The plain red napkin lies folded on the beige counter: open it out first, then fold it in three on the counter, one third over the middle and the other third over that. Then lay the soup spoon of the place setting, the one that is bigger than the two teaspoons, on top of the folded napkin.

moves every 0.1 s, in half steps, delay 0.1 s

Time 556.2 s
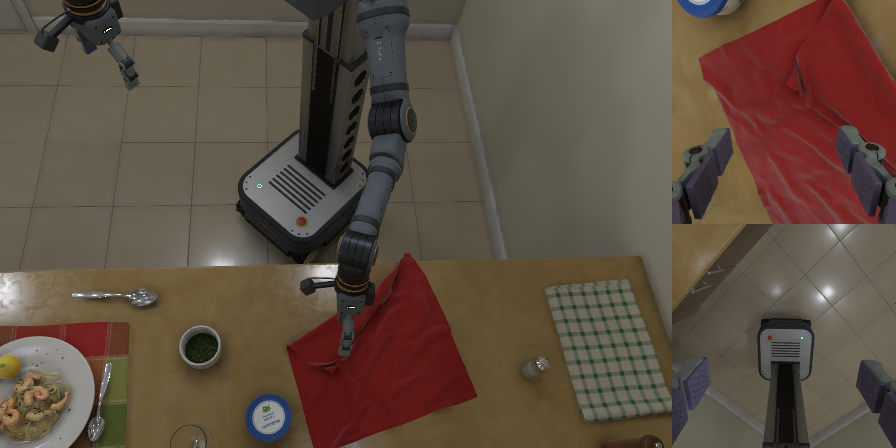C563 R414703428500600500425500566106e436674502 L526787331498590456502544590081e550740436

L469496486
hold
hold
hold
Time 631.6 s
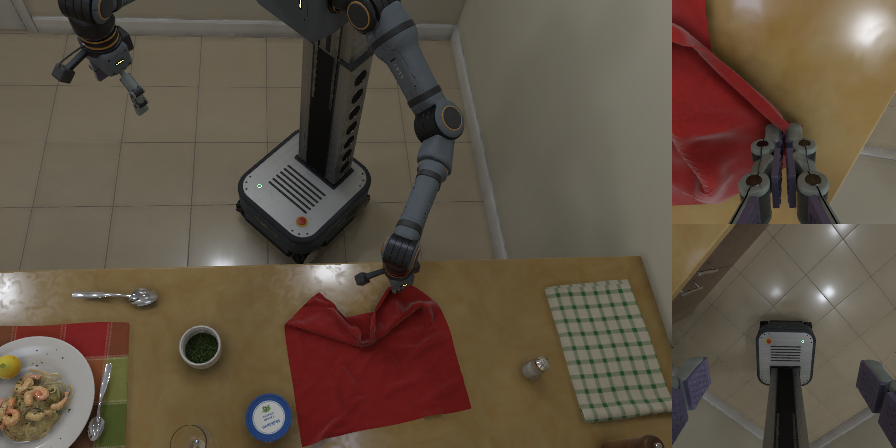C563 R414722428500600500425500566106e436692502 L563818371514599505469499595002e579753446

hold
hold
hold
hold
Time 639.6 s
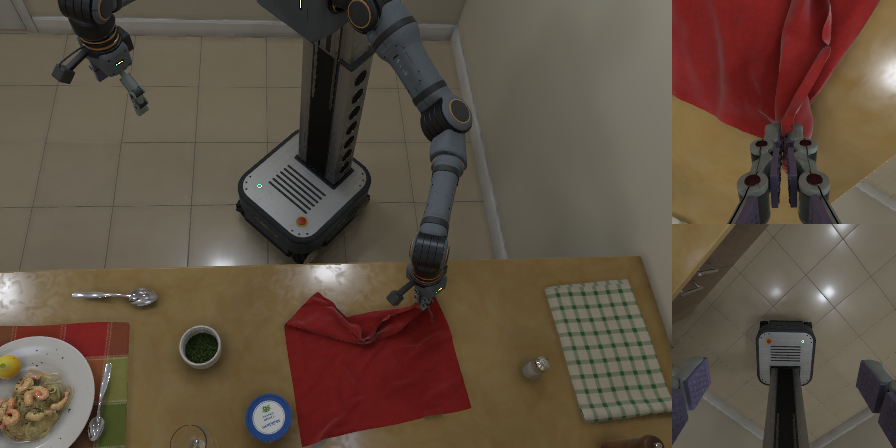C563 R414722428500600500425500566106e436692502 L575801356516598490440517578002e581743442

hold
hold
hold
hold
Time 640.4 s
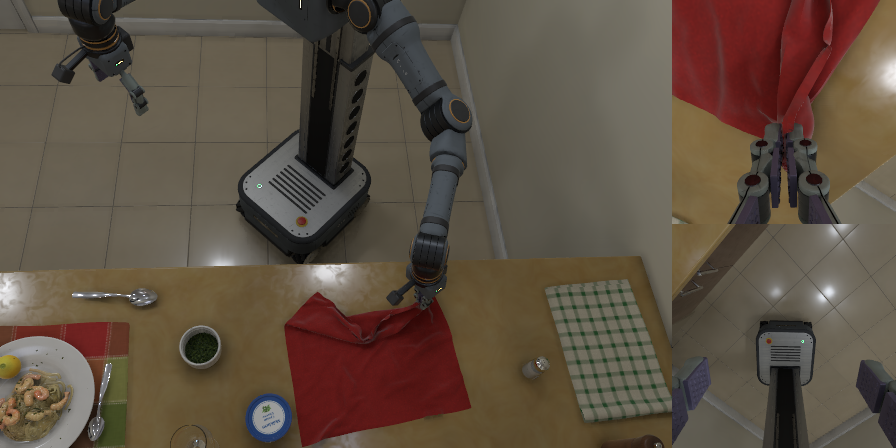C563 R414722428500600500425500566106e436692502 L575801356516598490440517578003e581743442

hold
hold
hold
hold
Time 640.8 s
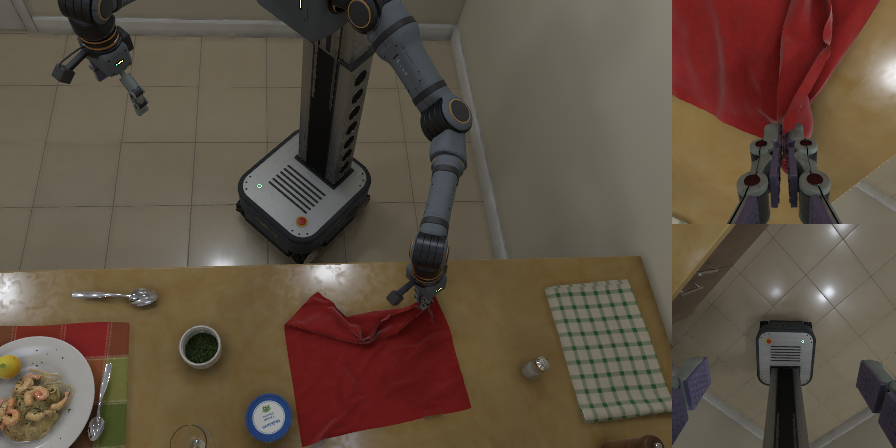C563 R414722428500600500425500566106e436692502 L575801356516598490440517578003e581743442

hold
hold
hold
hold
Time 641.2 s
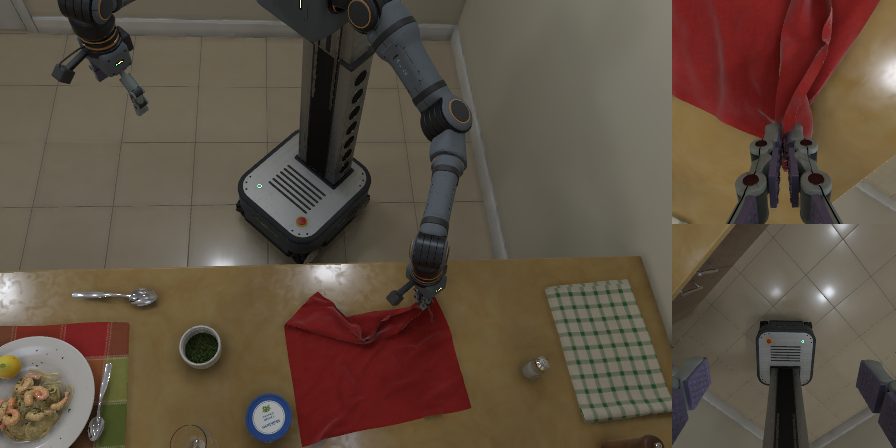C563 R414722428500600500425500566106e436692502 L575801356516598490440517578003e581743442

hold
hold
hold
hold
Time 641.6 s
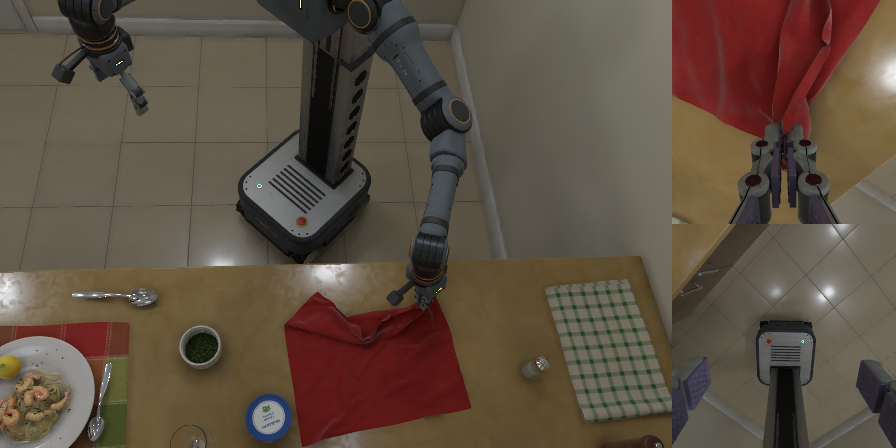C563 R414722428500600500425500566106e436692502 L575801356516598490440517578003e581743442

hold
hold
hold
hold
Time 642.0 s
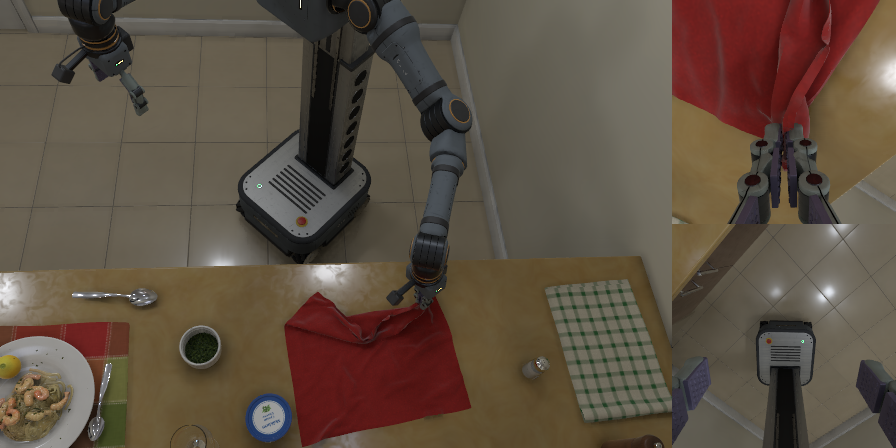C563 R414722428500600500425500566106e436692502 L575801356516598490440517578003e581743442

hold
hold
hold
hold
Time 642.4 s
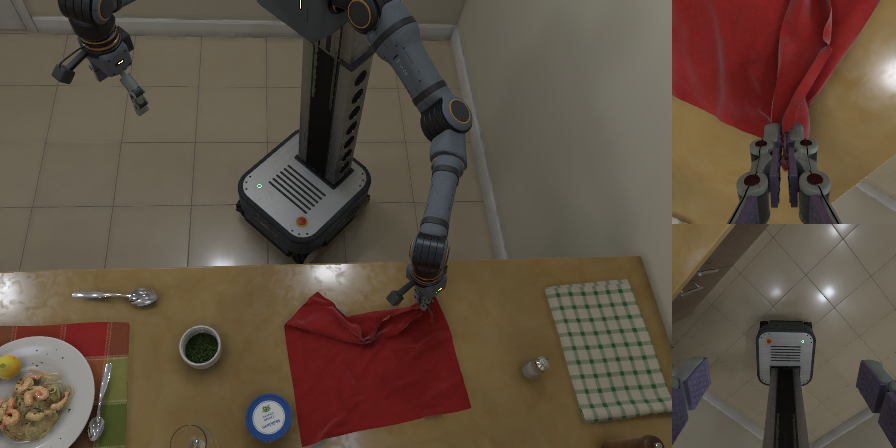C563 R414722428500600500425500566106e436692502 L575801356516598490440517578003e581743442

hold
hold
hold
hold
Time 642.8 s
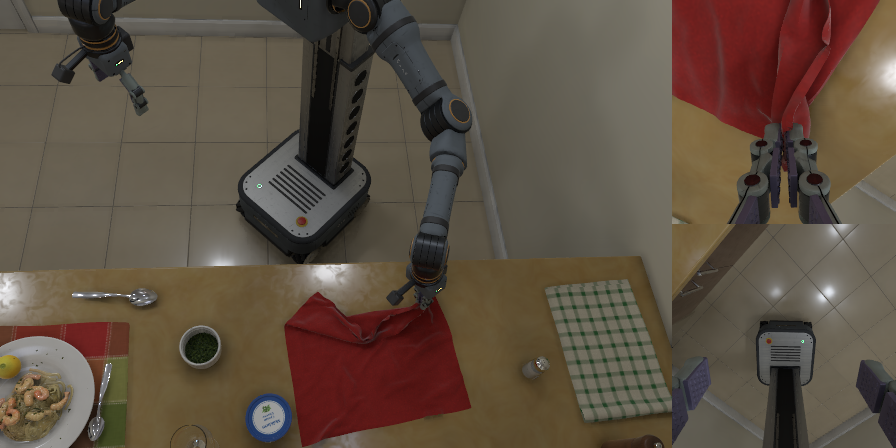C563 R414722428500600500425500566106e436692502 L575801356516598490440517578002e581743442

hold
hold
hold
hold
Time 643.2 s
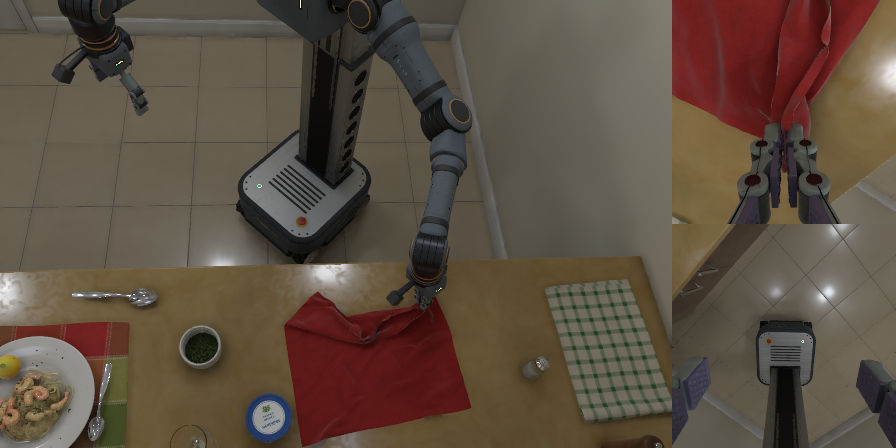C563 R414722428500600500425500566106e436692502 L575801356516598490440517578003e581743442

hold
hold
hold
hold
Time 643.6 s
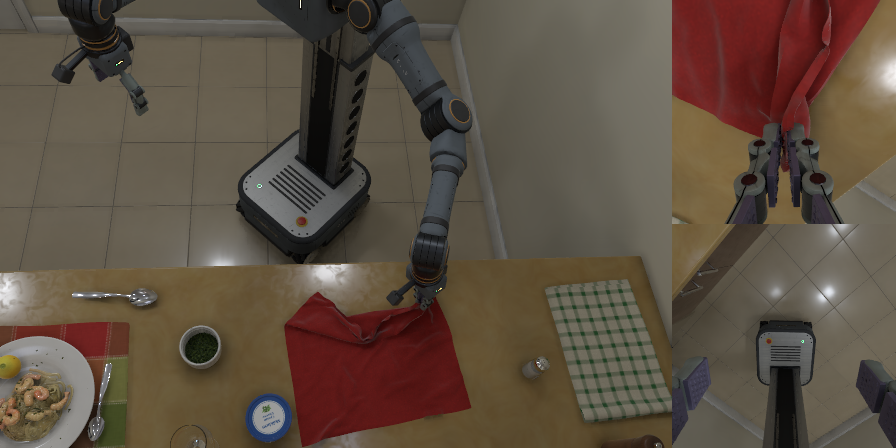C563 R414722428500600500425500566106e436692502 L575801356516598490440517578003e581743442

hold
hold
hold
hold
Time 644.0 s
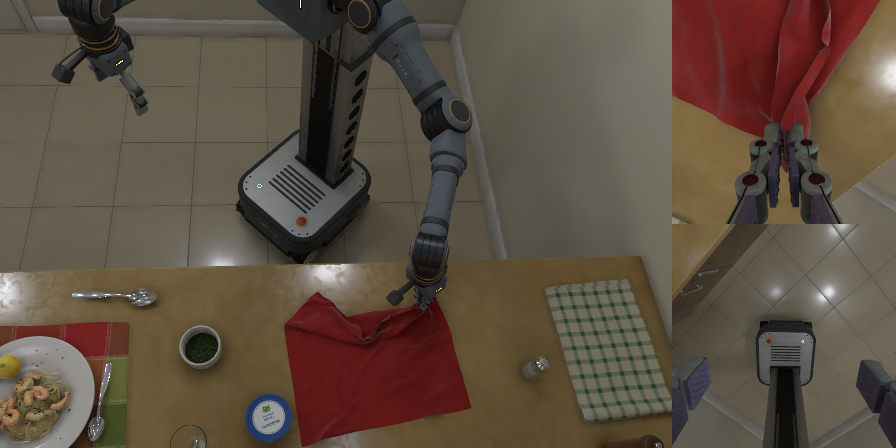C563 R414722428500600500425500566106e436692502 L575801356516598490440517578004e581743442

hold
L504498499498498500500
L509500494494494501500
L517506484491488504500
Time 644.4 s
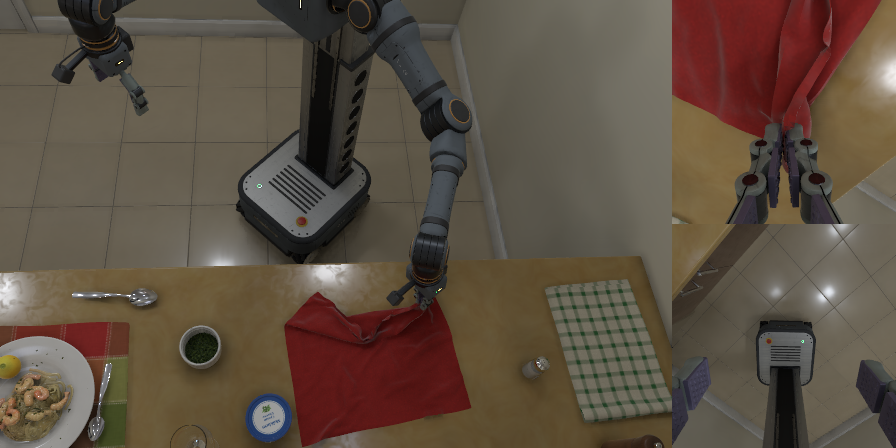C563 R414722428500600500425500566106e436692502 L575801356516598490440518578003e581743442

L524510477485482505500
L529516470481478506500
L532522467478474504500
L534528467478474504500
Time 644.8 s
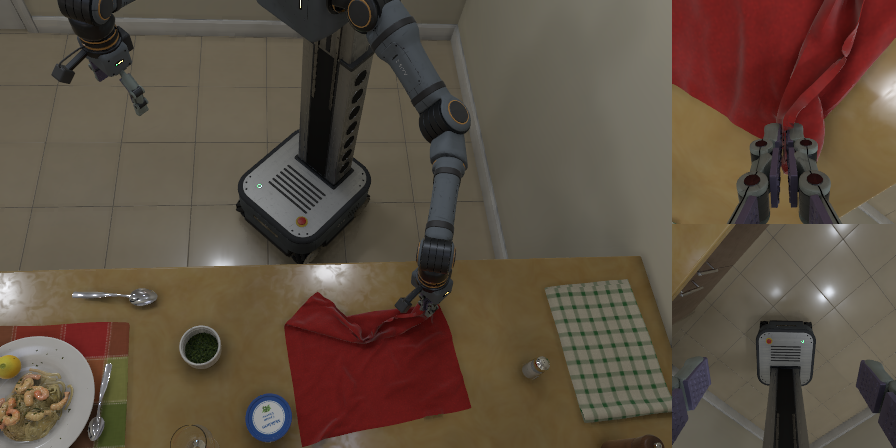C563 R414722428500600500425500566106e436692502 L578803352515598485433521571003e580744442

L532534467477474507500
L530538468477476507500
L529542470477478507500
L526540475481480506500
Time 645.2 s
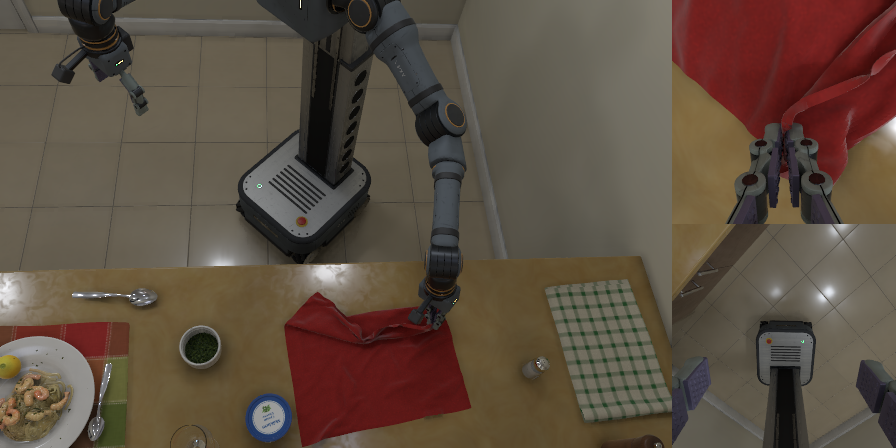C563 R414722428500600500425500566106e436692502 L583808346514596476423526559004e578746442

L521538480483484505500
L517530484486486503500
L510522490488490502500
L507514497
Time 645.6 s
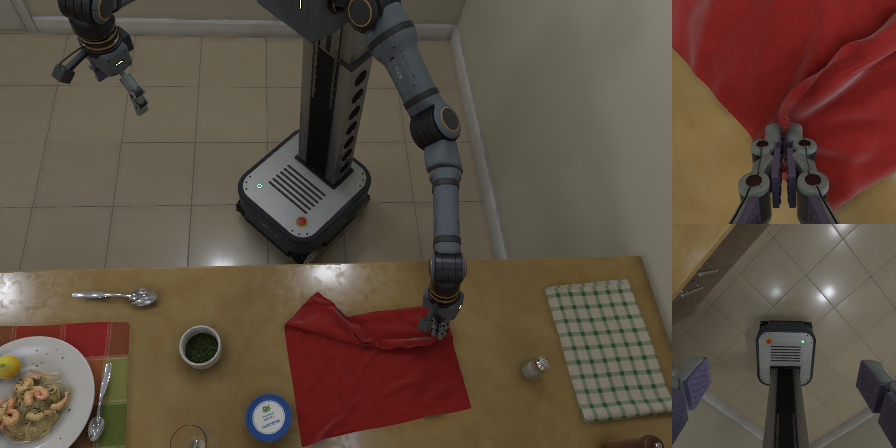C563 R414722428500600500425500566106e436692502 L586814342514594470418528550003e576748441

L504504501
hold
hold
hold
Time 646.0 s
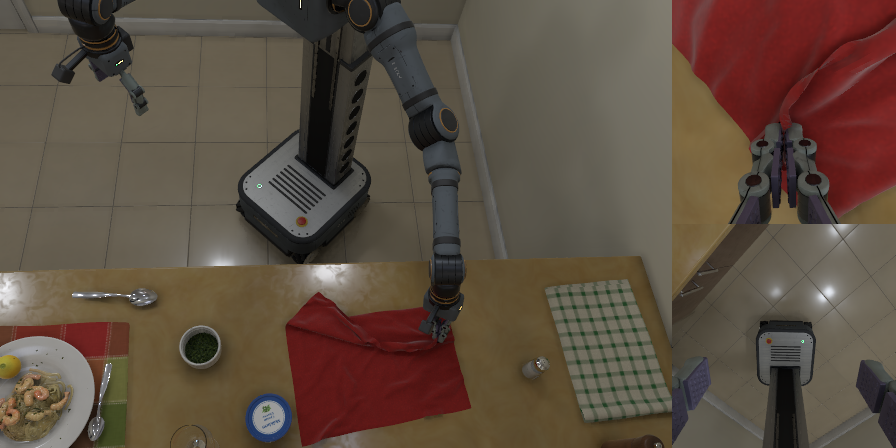C563 R414722428500600500425500566106e436692502 L587816342514594468417529547003e575749441

hold
hold
hold
hold
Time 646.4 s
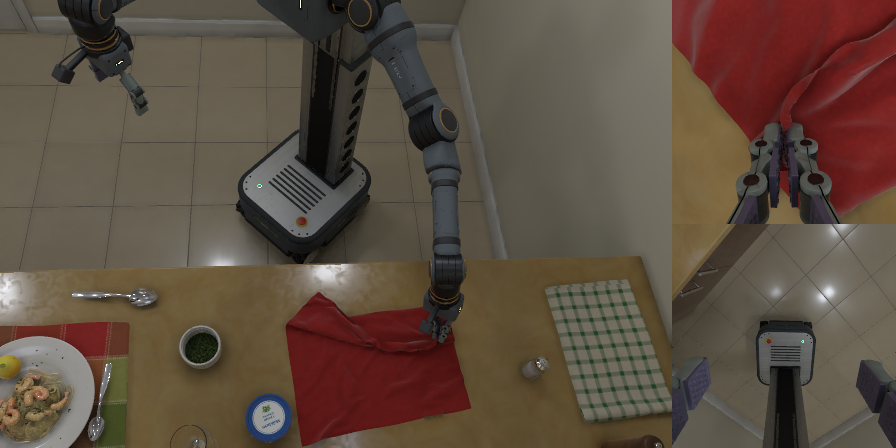C563 R414722428500600500425500566106e436692502 L587816341514594468417529547002e575749441

hold
hold
hold
hold
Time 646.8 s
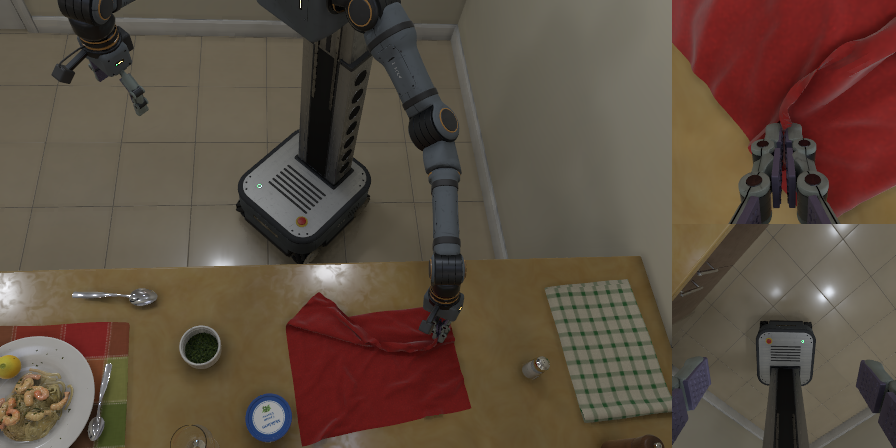C563 R414722428500600500425500566106e436692502 L587816341514594467417529547003e575749441

hold
hold
hold
hold
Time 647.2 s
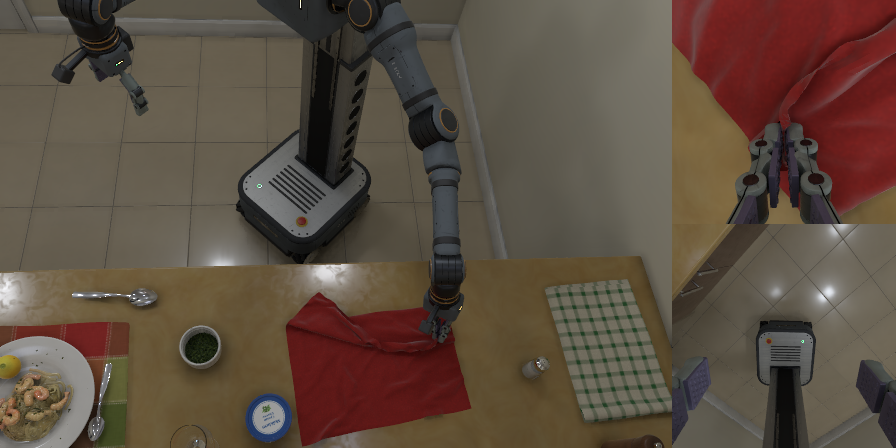C563 R414722428500600500425500566106e436692502 L587816341514594467417529547003e575749441

hold
hold
hold
hold
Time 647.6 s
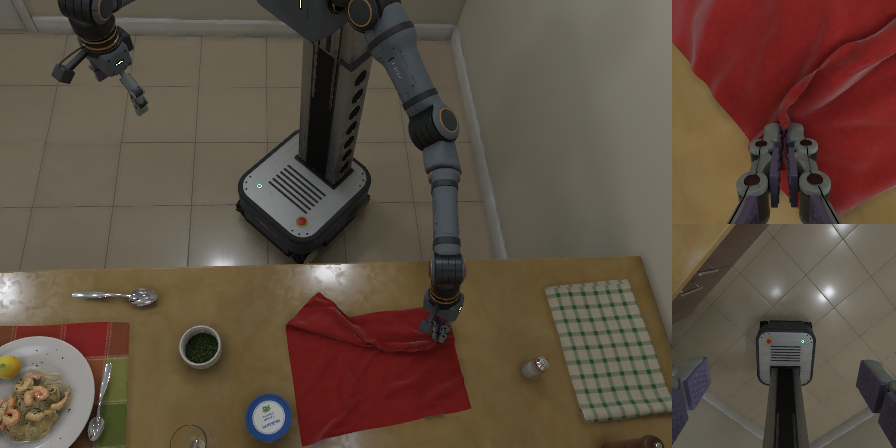C563 R414722428500600500425500566106e436692502 L587816341514594468417529547003e575749441

hold
hold
hold
hold
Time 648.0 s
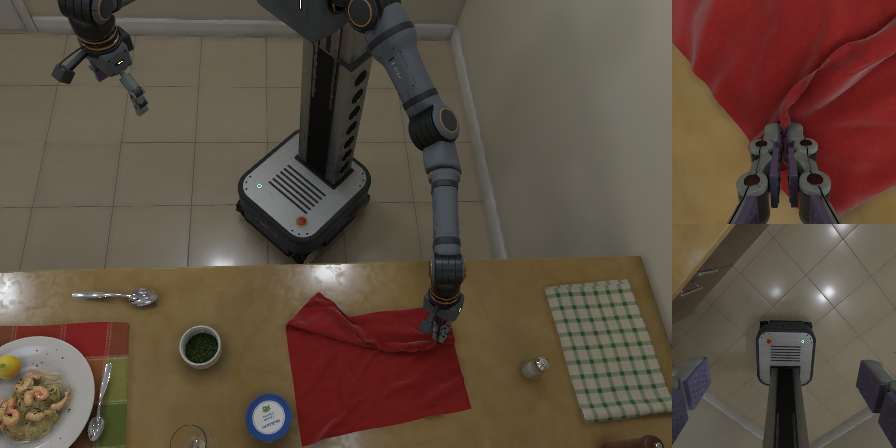C563 R414722428500600500425500566106e436692502 L587816341514594467417529547002e575749441

hold
hold
hold
hold
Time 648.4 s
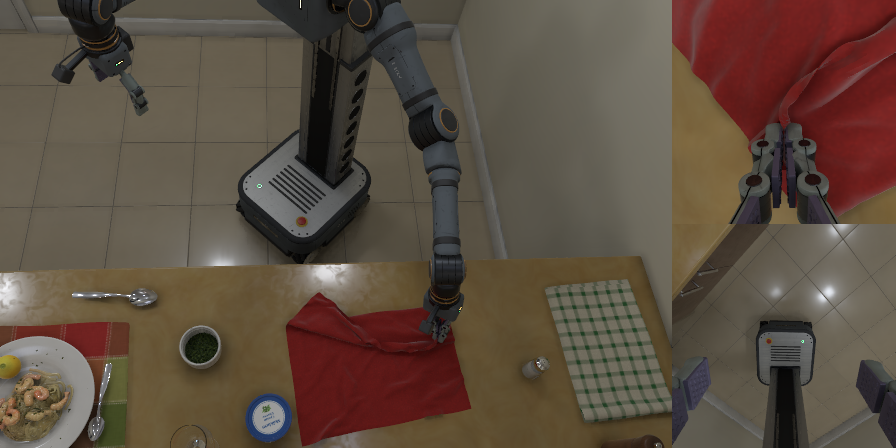C563 R414722428500600500425500566106e436692502 L587816341514594467417529547003e575749441

hold
hold
hold
hold
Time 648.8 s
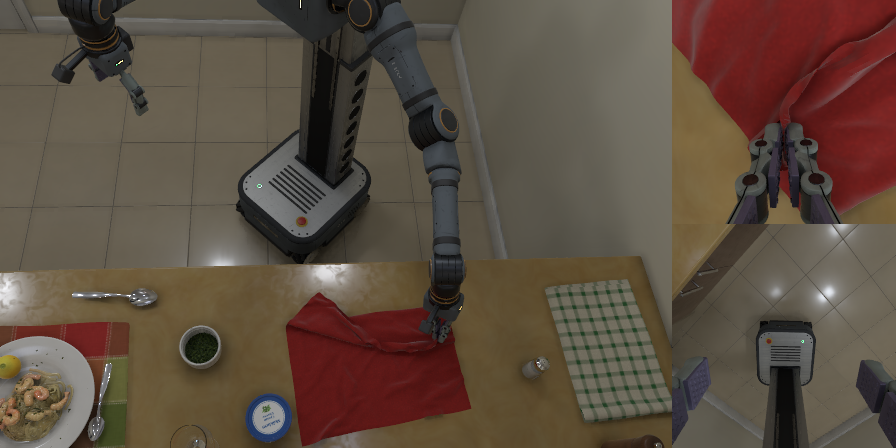C563 R414722428500600500425500566106e436692502 L587816341514594467417529547004e575749441

hold
hold
hold
hold
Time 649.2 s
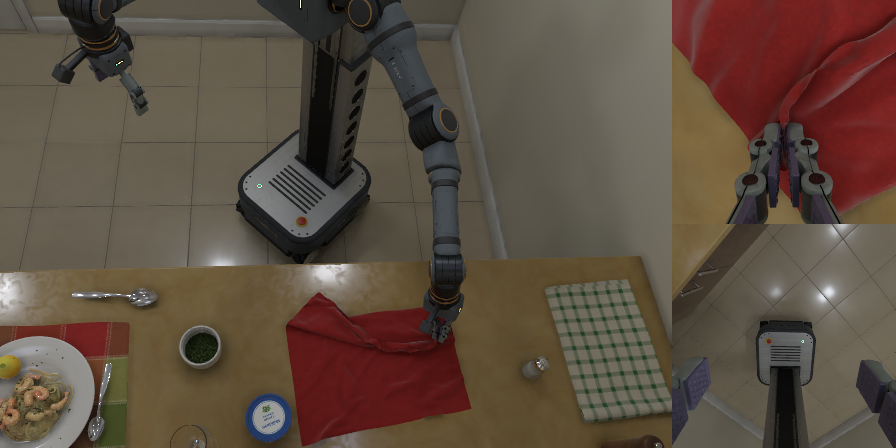C563 R414722428500600500425500566106e436692502 L587816341514594468417529547004e575749441

hold
hold
hold
hold
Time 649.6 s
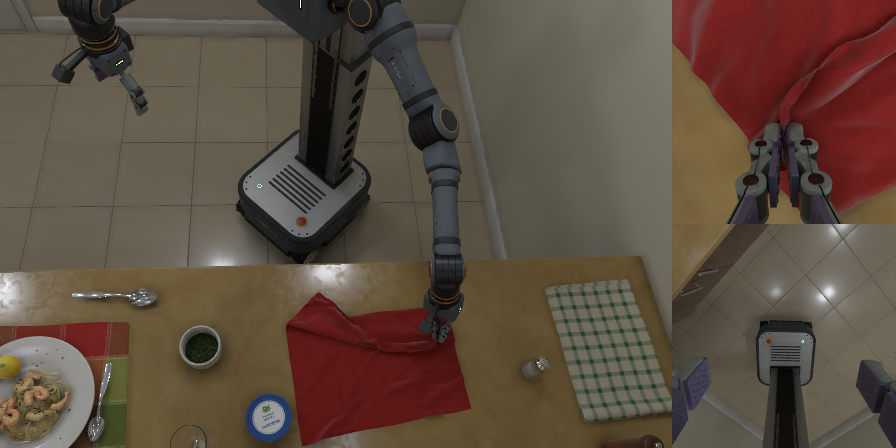C563 R414722428500600500425500566106e436692502 L587816341514594467417529547003e575749441

hold
hold
hold
hold
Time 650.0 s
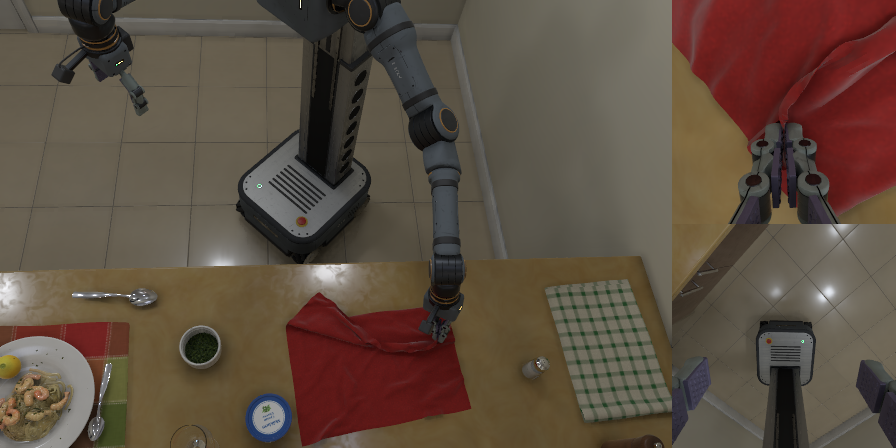C563 R414722428500600500425500566106e436692502 L587816341514594467417529547003e575749441

hold
hold
hold
hold
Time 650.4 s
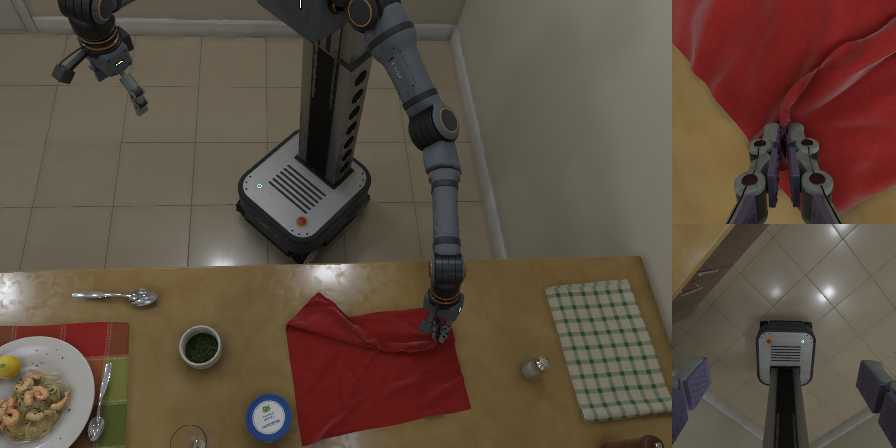C563 R414722428500600500425500566106e436692502 L587816341514594467417529547004e575749441

hold
hold
hold
hold
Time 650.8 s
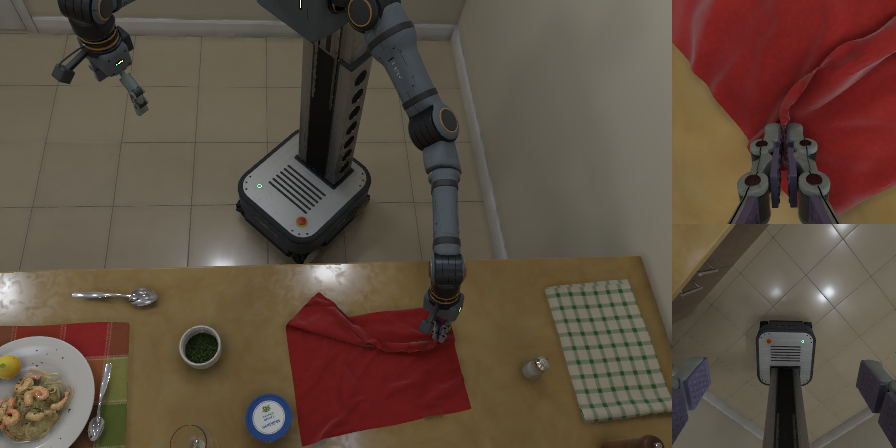C563 R414722428500600500425500566106e436692502 L587816341514594468417529547003e575749441

hold
hold
hold
hold
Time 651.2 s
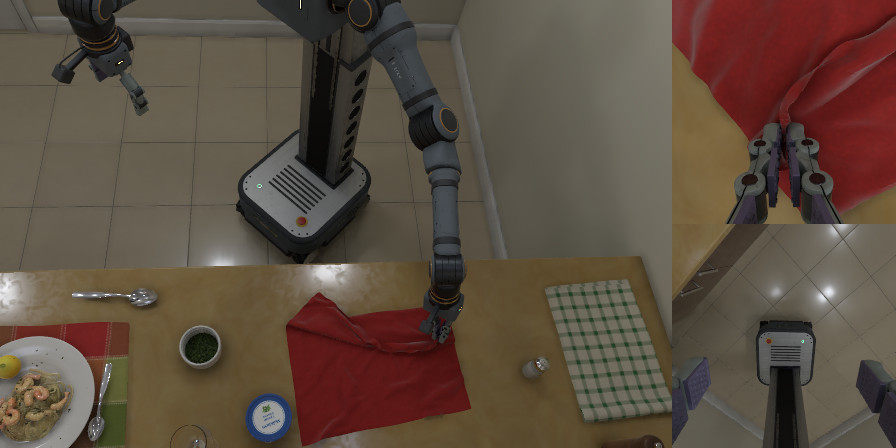C563 R414722428500600500425500566106e436692502 L587816341514594467417529547004e575749441

hold
hold
hold
hold
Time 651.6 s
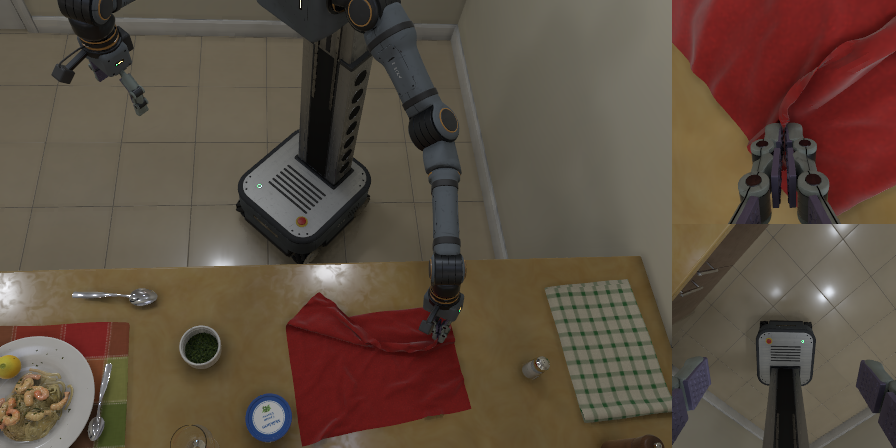C563 R414722428500600500425500566106e436692502 L587816341514594467417529547002e575749441

hold
hold
hold
hold
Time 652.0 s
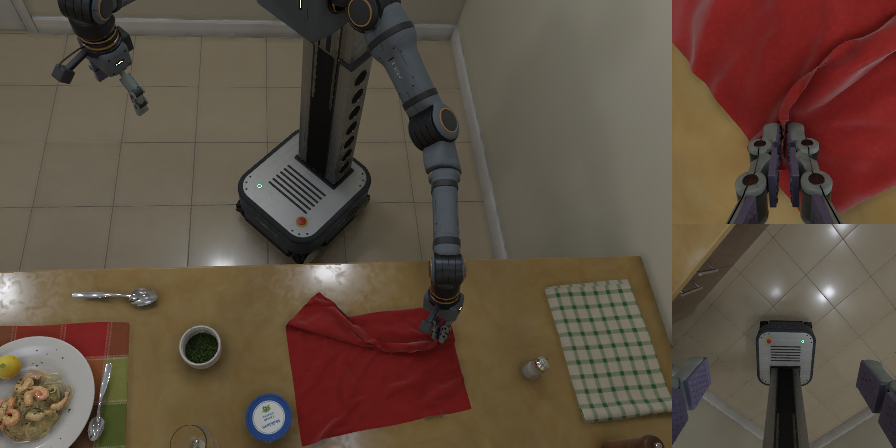C563 R414722428500600500425500566106e436692502 L587816341514594467417529547003e575749441

hold
hold
hold
L503494504500500500529
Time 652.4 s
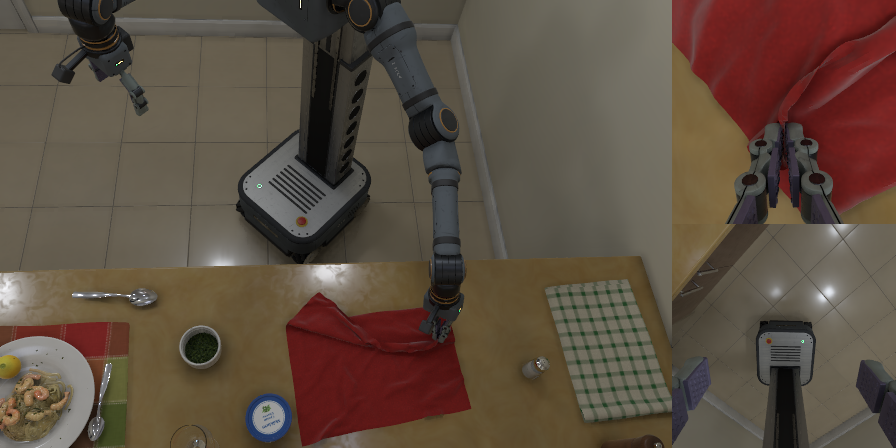C563 R414722428500600500425500566106e436692502 L587816341514594467417529547004e575749441

L506492501
L515492495
L520492490498500500500
L526494487494500499500
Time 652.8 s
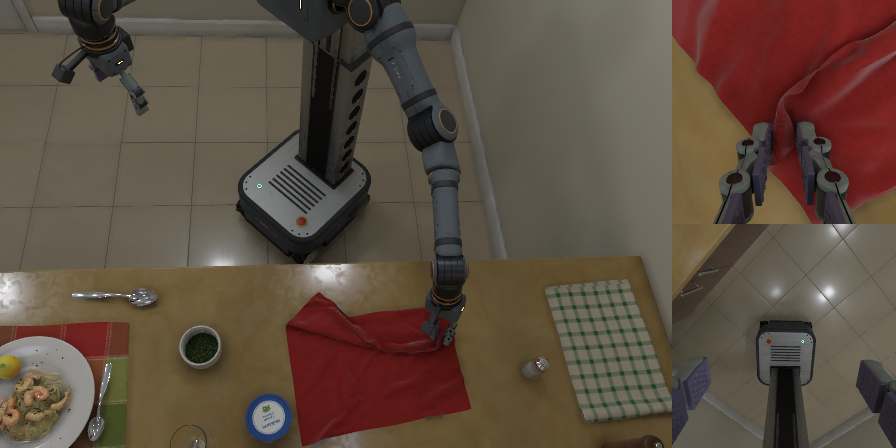C563 R414722428500600500425500566106e436692502 L589815341514594468417529547028e574749440

L528494486489500496500
L524486489489500494500
L519474492489500494500
L506456501495500497500
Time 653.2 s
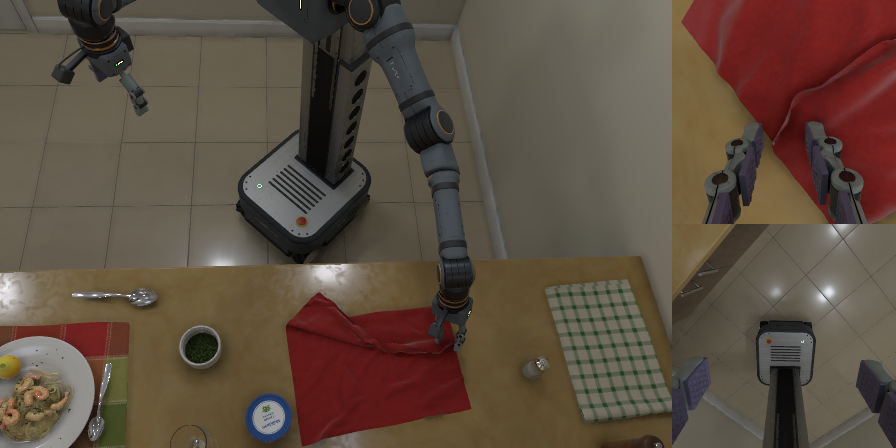C563 R414722428500600500425500566106e436692502 L592815338515592464417532546034e572748439

L496444509
L492450512
hold
hold
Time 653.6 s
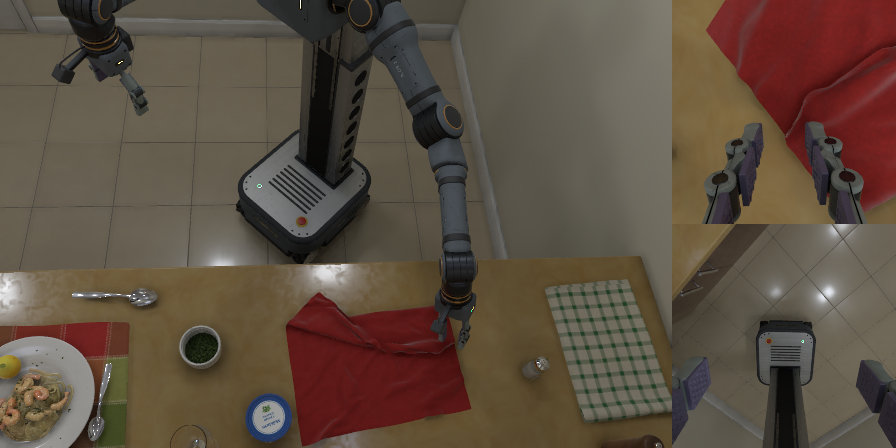C563 R414722428500600500425500566106e436692502 L592808338516591462418534546034e577746440

L498494509500500502500
L499496506
hold
L499494506
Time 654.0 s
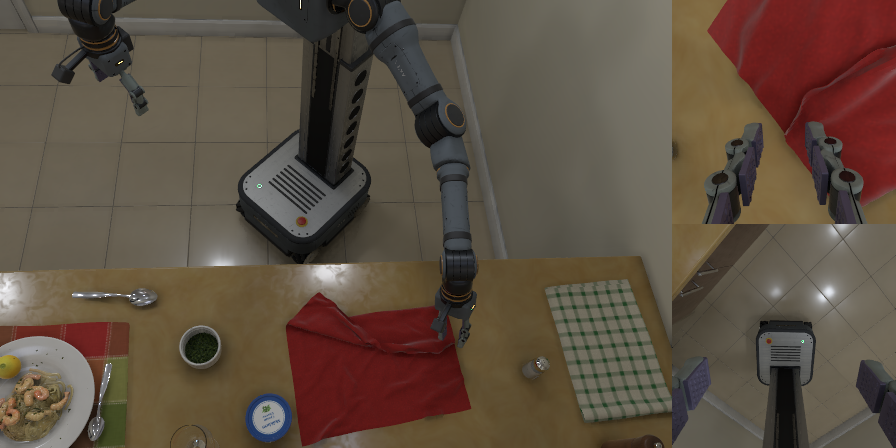C563 R414722428500600500425500566106e436692502 L592807338516591463417533546034e578745441

L489492508502504500500
L476488513506508499500
L455482519508516500500
L436476525512522500500
L418472530514528499500
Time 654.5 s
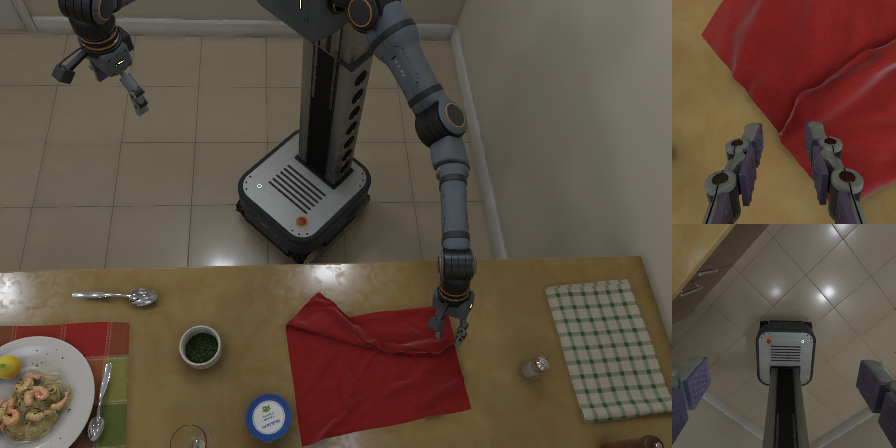C563 R414722428500600500425500566106e436692502 L589806339515592464419532549034e578745441

L407470534518534499500
L397472536520536500500
L395474537520538500500
L393480535520540500500
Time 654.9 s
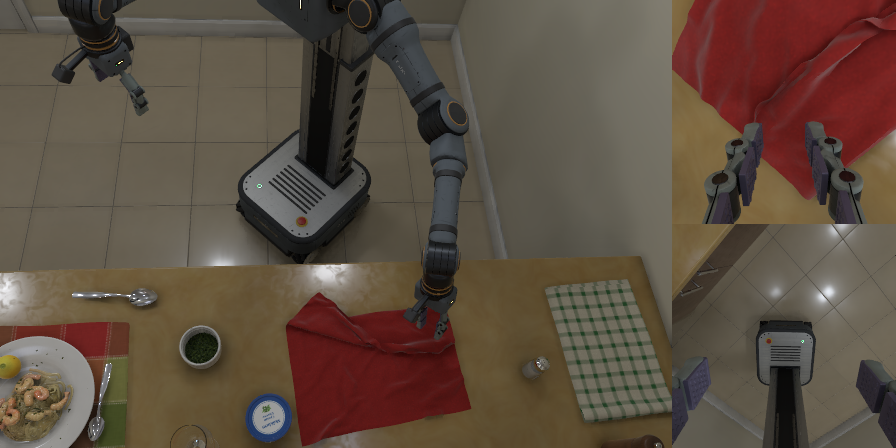C563 R414722428500600500425500566106e436692502 L577802343510595470428528563034e579745442

L395484535520540500500
L393490537520540500500
L393492537518540501500
L393494539518542501500
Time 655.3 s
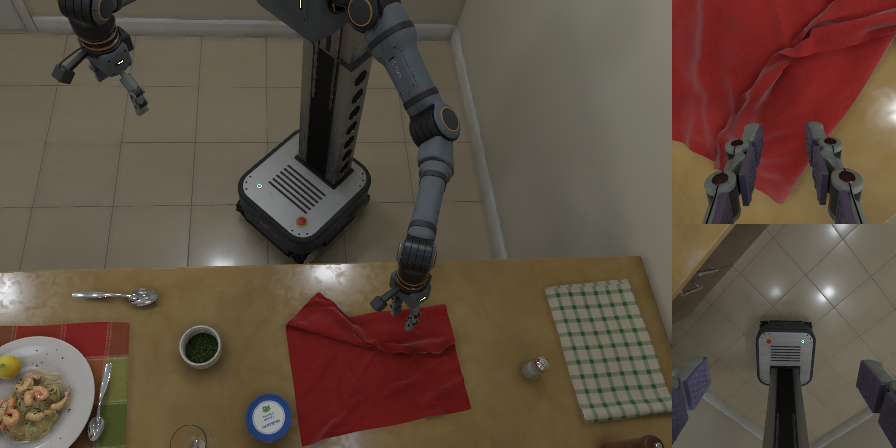C563 R414722428500600500425500566106e436692502 L561800347505597478443521579034e574748440

L395496539516542501500
L397498538516542501500
L399502536516542499500
L399506534516542499500
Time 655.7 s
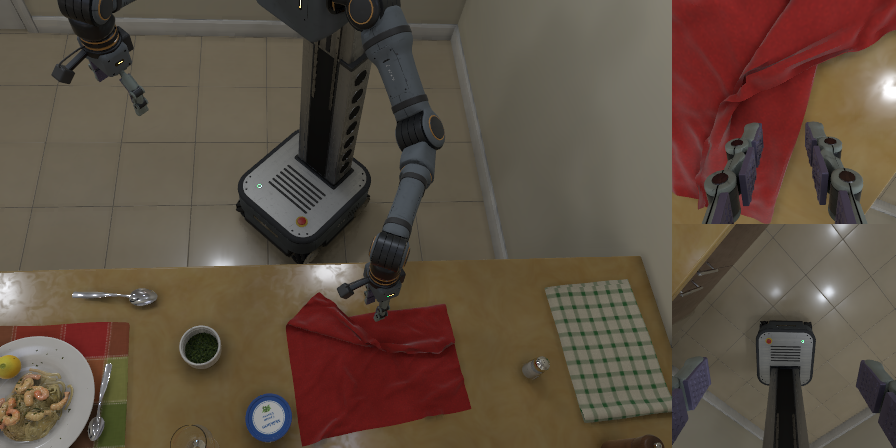C563 R414722428500600500425500566106e436692502 L545800352502599486461513591034e567753438

L398508532516540499500
L400514530514538499500
L403520527512534500500
L413528523510530500500
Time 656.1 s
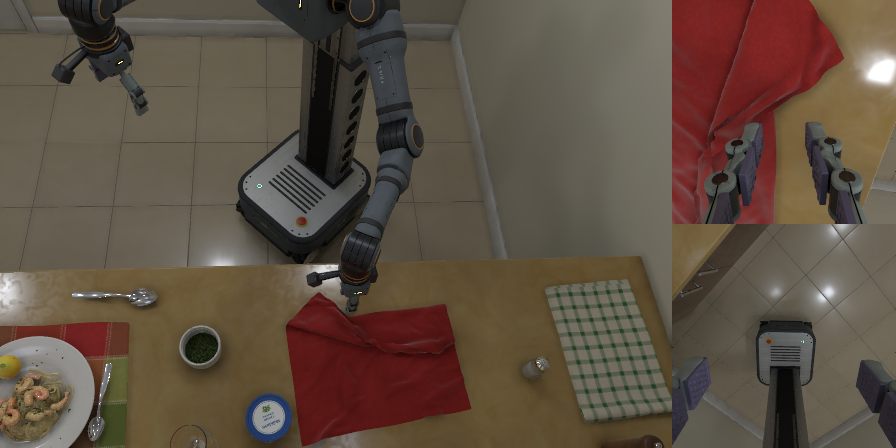C563 R414722428500600500425500566106e436692502 L530802357500600494482506598034e556757437

L424534517508524500500
L440534514506518501500
L455530511
L471520508500508500500
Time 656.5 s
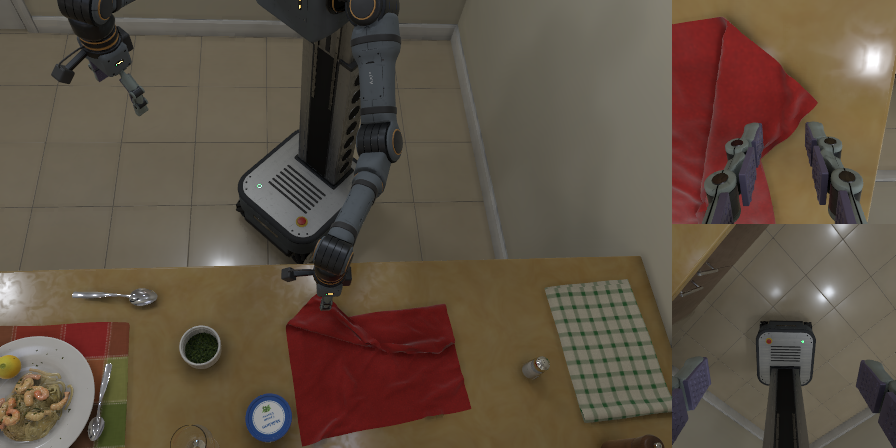C563 R414722428500600500425500566106e436692502 L518807359500600500496500600034e545760436

L485510505500504500500
hold
L499498504
hold
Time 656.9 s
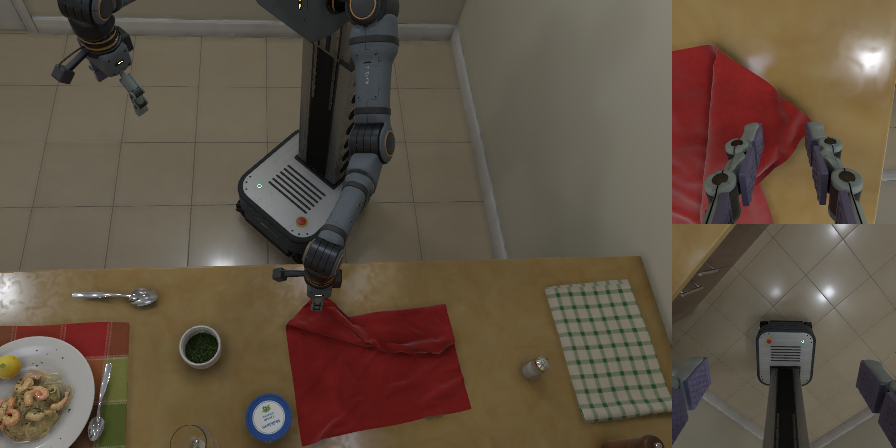C563 R414722428500600500425500566106e436692502 L514809359500600500499500600034e542760436

hold
hold
hold
L501496504
L501494504
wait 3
